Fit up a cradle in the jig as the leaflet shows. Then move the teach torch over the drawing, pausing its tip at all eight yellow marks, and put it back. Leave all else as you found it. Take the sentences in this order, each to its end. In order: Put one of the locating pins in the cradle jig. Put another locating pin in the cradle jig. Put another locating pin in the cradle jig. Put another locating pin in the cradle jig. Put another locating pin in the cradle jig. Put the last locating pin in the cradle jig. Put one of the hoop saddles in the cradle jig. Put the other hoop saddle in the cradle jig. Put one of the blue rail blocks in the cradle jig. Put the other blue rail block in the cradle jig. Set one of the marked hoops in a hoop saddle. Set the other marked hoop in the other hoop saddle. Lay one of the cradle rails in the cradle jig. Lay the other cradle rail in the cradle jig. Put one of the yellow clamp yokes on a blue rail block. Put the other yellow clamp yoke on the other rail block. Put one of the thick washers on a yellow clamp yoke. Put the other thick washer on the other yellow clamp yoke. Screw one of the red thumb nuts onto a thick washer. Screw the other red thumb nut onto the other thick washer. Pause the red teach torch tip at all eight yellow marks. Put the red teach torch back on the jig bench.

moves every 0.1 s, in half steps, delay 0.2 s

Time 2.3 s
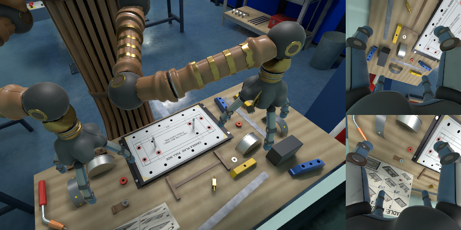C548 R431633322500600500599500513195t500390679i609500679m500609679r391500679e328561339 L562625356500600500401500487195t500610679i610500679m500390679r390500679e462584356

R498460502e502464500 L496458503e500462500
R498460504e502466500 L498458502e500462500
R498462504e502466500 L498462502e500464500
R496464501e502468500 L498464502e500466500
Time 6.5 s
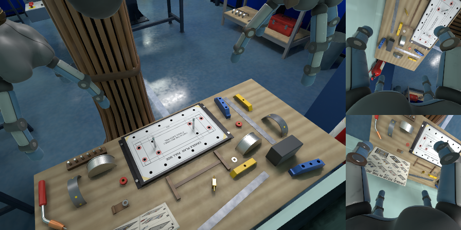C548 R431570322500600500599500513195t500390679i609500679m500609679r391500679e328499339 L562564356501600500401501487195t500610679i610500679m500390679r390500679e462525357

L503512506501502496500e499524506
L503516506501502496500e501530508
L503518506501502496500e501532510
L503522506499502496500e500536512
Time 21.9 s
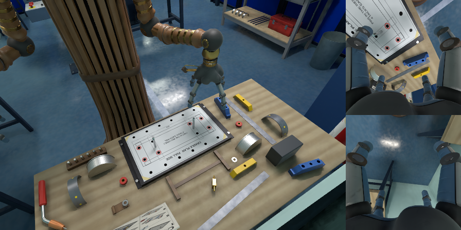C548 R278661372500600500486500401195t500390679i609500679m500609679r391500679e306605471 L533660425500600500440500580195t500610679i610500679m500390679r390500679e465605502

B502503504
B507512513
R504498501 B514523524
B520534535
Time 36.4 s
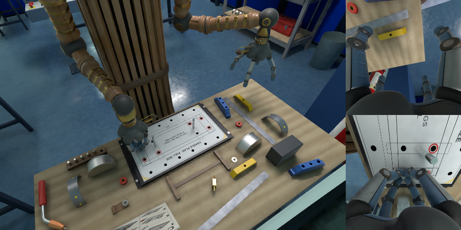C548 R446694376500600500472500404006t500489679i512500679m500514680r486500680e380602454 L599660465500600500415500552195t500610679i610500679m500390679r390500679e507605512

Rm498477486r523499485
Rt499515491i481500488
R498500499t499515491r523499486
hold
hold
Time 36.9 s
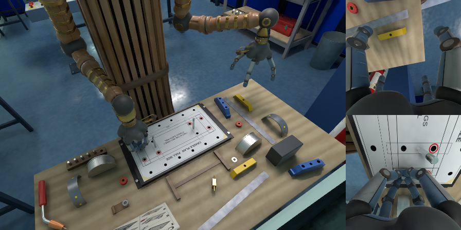C548 R446694376500600499472500404005t500489679i512500679m500514680r486500679e380602454 L599661465500600500415500552195t500610679i610500679m500390679r390500679e507605512

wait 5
Rt499511494i486500492m498484491r517500490
Rt500503499i496500498m499495498r505500498
Rt500499500i501500500m500501500r499500500
Rt500499500i501500500m500501500r499500500
Rt500498499i502500499m500502499r499500499
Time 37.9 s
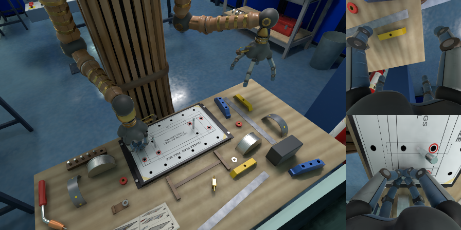C548 R446694376500600500472500404007t500488680i512500679m500515680r485500680e380602454 L599660465500600500415500552195t500610679i610500679m500390679r390500679e507605512

Rt500498499i502500499m500502499r498500499
Rt500494499i506500499m500506499r494500499
Rt500490500i510500501m500509500r490500500
Ri509500501m500507500r493500500
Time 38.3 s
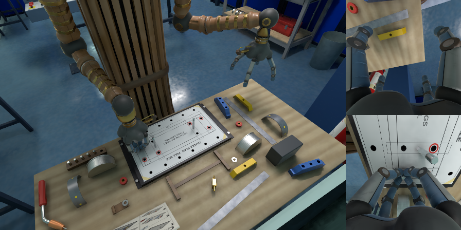C548 R446694376500600500472500404012t500485679i515500678m500517679r483500679e380602454 L599660465500600500415500552195t500610679i610500679m500390679r390500679e507605512

hold
Rm500501500
hold
R497494501
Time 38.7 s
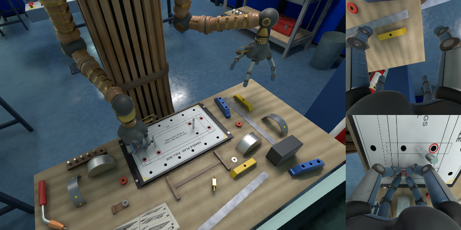C548 R446694376500600500472500404029t500476679i524500679m500524679r475500679e380602454 L599660465500600500415500552195t500610679i610500679m500390679r390500679e507605512

R499472502
R490452501
R455446499
R420454496
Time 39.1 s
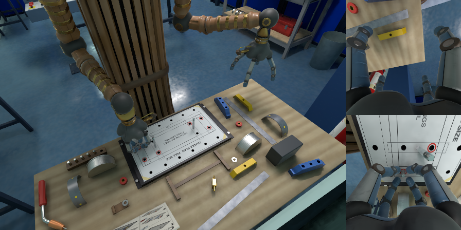C548 R446688376500600500472500404029t500476679i524500679m500524679r475500679e379601455 L599660465500600500415500552195t500610679i610500679m500390679r390500679e507605512

R396466491
R382476486
R378478486e465474531
R380478490e467474528
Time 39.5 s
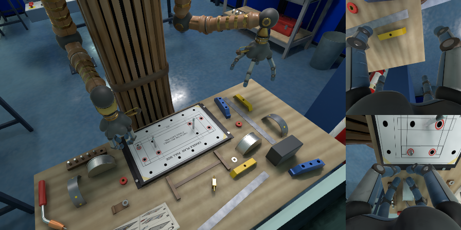C548 R425680374501600500472500404029t500476679i524500679m500524679r475500679e373596463 L599660465500600500415500552195t500610679i610500679m500390679r390500679e507605512

R387484491e473476524
R397488492e479480518
R418488492e484484512
R439490492e489490508
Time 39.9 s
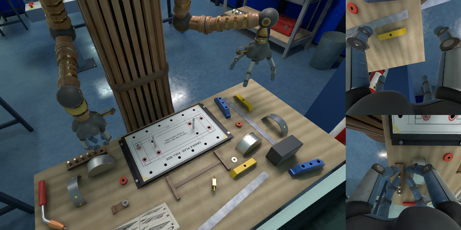C548 R402676372501600500472500404029t500476679i524500679m500524679r475500679e367591468 L599660465500600500415500552195t500610679i610500679m500390679r390500679e507605512

R468496496e494496503
R491500500
hold
hold
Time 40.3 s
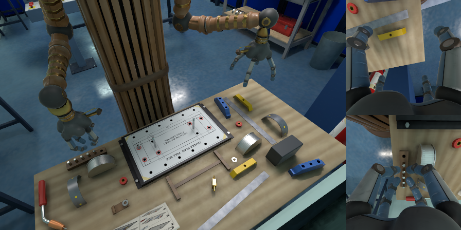C548 R392675371501600500472500404029t500476679i524500679m500524679r475500679e365589470 L599660465500600500415500552195t500610679i610500679m500390679r390500679e507605512

hold
R500502500
R501518498
R501534498
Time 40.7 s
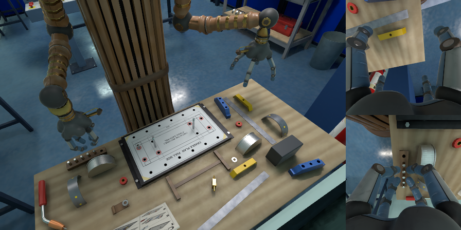C548 R392675371500600500472500404029t500476679i524500679m500524679r475500679e365589470 L599660465500600500415500552195t500610679i610500679m500390679r390500679e507605512

R501546498
R501552498
R501550498
R501546498
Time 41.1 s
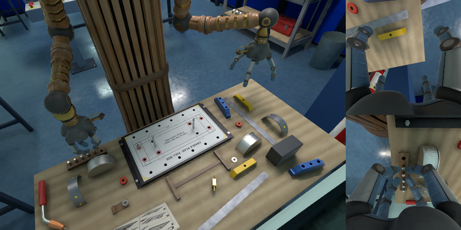C548 R392685370500600500472500404029t500476679i524500679m500524679r475500679e366591468 L599660465500600500415500552195t500610679i610500679m500390679r390500679e507605512

R500538500
R499528502
R500514500
R500504500
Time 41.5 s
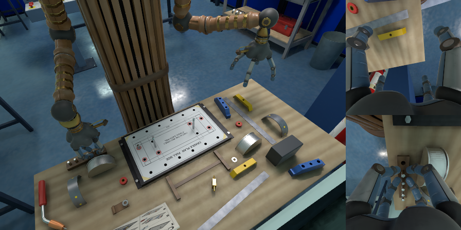C548 R392693370500600500472500404029t500476679i524500679m500524679r475500679e368592466 L599660465500600500415500552195t500610679i610500679m500390679r390500679e507605512

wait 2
Rt500505500i495500500m500495500r505500500
hold
Rt500505500i495500500m500494500r505500500
Rt500505500i494500500m500494500r506500500
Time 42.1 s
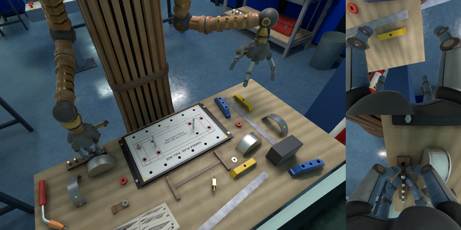C548 R392694370500600500472500404022t500479679i521500679m500521679r478500679e368592466 L599660465500600500415500552195t500610679i610500679m500390679r390500679e507605512

Rt500505500i494500500m500494500r506500500
Rt500506500i494500500m500494500r506500500
Rt500506499i494500499m500494499r506500499
Rt500502499i494500499m500498499r504500499
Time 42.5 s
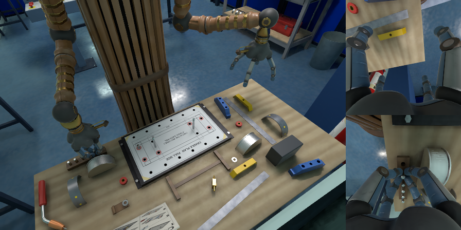C548 R392694370500600500472500404010t500485679i515500680m500515680r485500680e368592466 L599660465500600500415500552195t500610679i610500679m500390679r390500679e507605512

R500490500t500504498i495500497m500494497r505500497
R500470500t500509495i488500492m500486492r513500492e491492504
R509452500t500514492i481500487m500479487r520500487e491492504
R529440497t500515491i479500487m500477486r522500487e499500502
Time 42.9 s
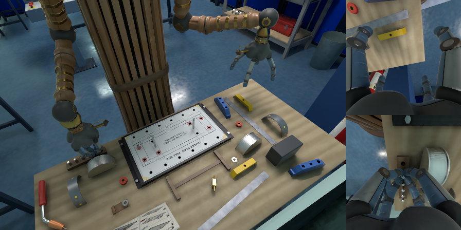C548 R392691370500600500472500404007t500487679i513500679m500514680r486500679e367592467 L599660465500600500415500552195t500610679i610500679m500390679r390500679e507605512

R555444491r521500487e510510490
R582460487e521520475
R602478485e527528462
R610490482e534534455
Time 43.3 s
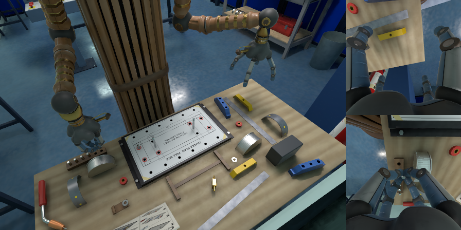C548 R401680369500600499472499404005t500488679i512500679m500513679r487500679e367592467 L599660465500600500415500552195t500610679i610500679m500390679r390500679e507605512

R609496479e539536448
R607500478e542536443
R607500478e544534440
R607500478e547530439
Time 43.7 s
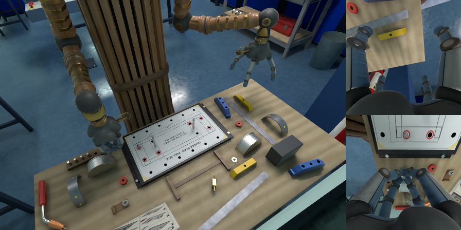C548 R426678365500600500472499404005t500488679i512500679m500513679r487500679e374599457 L599660465500600500415500552195t500610679i610500679m500390679r390500679e507605512

R601506482
R589520487
R563532493
R529540497
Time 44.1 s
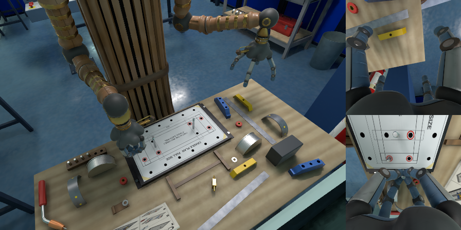C548 R451681360499600500472500404005t500488679i512500679m500513679r487500679e387607442 L599661465500600500415500552195t500610679i610500679m500390679r390500679e507605512

R506532501
R496514503
hold
hold
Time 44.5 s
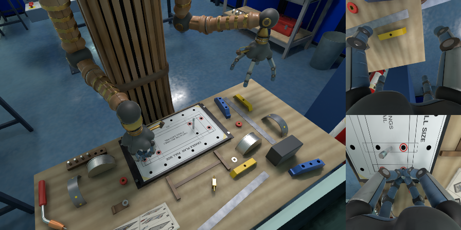C548 R456687360500600500472500404005t500488679i512500679m500513679r487500679e389608440 L599660465500600500415500552195t500610679i610500679m500390679r390500679e507605512

R497500501500502500500
hold
hold
R498500499
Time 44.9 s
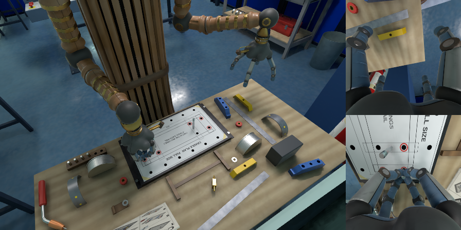C548 R455687360500600500471500404005t500488679i512500679m500513679r487500679e389608440 L599661465500600500415500552195t500610679i610500679m500390679r390500679e507605512

R499502497
R499504497
R498508499
R498510499
R496508498
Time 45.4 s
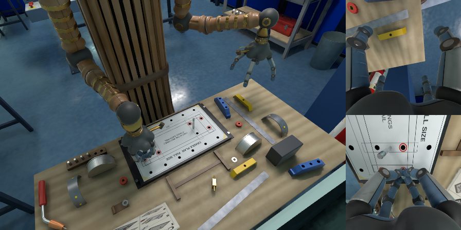C548 R456688359500600500471500404005t500488679i512500679m500513679r487500679e389608439 L599660465500600500415500552195t500610679i610500679m500390679r390500679e507605512

R496508500
R496508503
R496508503
R497510501
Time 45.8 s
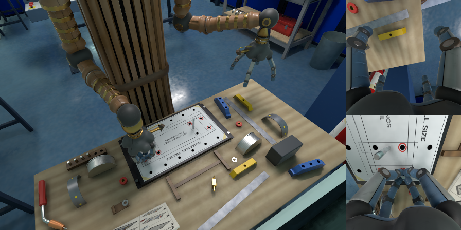C548 R455690359500600500471500404005t500488679i512500679m500513679r487500679e390608439 L599661465500600500415500552195t500610679i610500679m500390679r390500679e507605512

R497512501
R499510502
R499508502
R499508502
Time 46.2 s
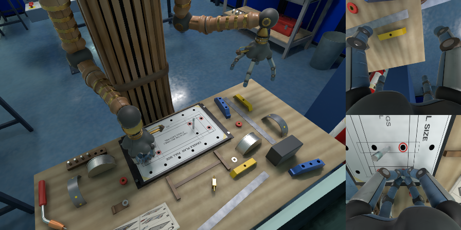C548 R455692359500600500471500404005t500488679i512500679m500513679r487500679e390608439 L599661465500600500415500552195t500610679i610500679m500390679r390500679e507605512

R499506502
hold
R499502502
hold
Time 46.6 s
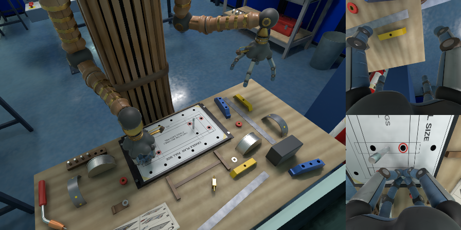C548 R455694359500600500471500404005t500488679i512500678m500513679r487500679e390608439 L599660465500600500415500552195t500610679i610500679m500390679r390500679e507605512

hold
R497500501
hold
hold
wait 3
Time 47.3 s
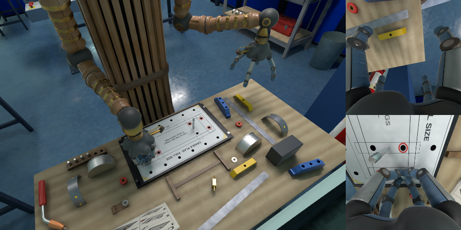C548 R455694359500600500471500404005t500488679i512500679m500513679r487500679e390608439 L599660465500600500415500552195t500610679i610500679m500390679r390500679e507605512

hold
Ri481500488m499478486
Rt500510494i486500492m499484491r515500492
Rt500503499i496500498m500495498r504500498
Rt500499500i501500500m500501500r499500500
Rt500499500i501500500m500501500r499500500
Rt500498499i502500499m500502499r499500499
Rt500498499i502500499m500502499r498500499
Rt500494500i506500500m500506500r494500500
Rt500491500i509500500m500509500r490500500
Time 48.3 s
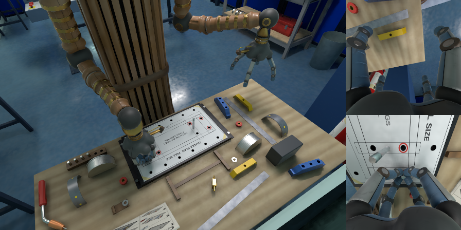C548 R455694359500600500471500404011t500485678i515500678m500516679r484500679e390608439 L599661465500600500415500552195t500610679i610500679m500390679r390500679e507605512

Ri508500501r493500500
Rt500496500m500504500
R498492499
R500468500
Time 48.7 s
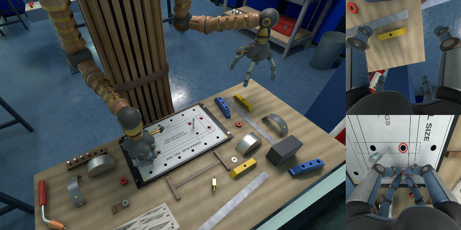C548 R455694359500600500471500404027t500476678i523500679m500524679r476500678e390608439 L599660465500600500415500552195t500610679i610500679m500390679r390500679e507605512

R491448500
R456448506
R416458512
R390472513
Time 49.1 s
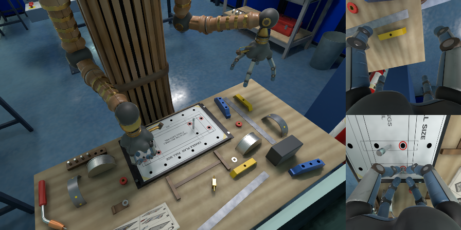C548 R451685359500600500471500404028t500476679i524500679m500524679r476500679e388607442 L599661464500600500415500552195t500610679i610500679m500390679r390500679e507605512

R379482514
R376486515
R375488517
R375488517e458468548
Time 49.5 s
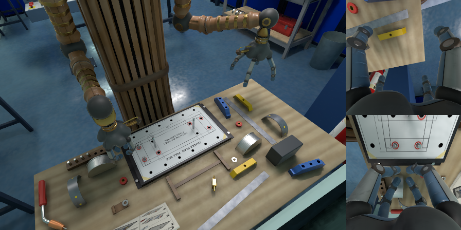C548 R426680362500600500471500404028t500476679i524500679m500524679r476500679e378601454 L599660465500600500415500552195t500610679i610500679m500390679r390500679e507605512

R379486514
R382488511
R392490510
R413490510
